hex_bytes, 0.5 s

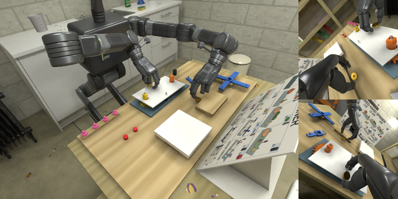R -27 449 659, 0 100 0, 73 0 -69, 38, tips 15 20 125, 24 73 125, 7 73 125, -10 41 63, -22 40 57. L 190 458 579, 0 100 0, 78 0 62, 46, tips 15 -16 124, 23 -77 125, 7 -78 125, -9 -40 66, -21 -39 59. Base. Camera 519, -5 64 77, 100 8 0

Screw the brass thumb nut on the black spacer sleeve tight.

8439767EE8077F4738B4180181A7F98008008008008008008017F78118088028108058067FF80080080083C800800800800800800800800800800800800800800800800800800
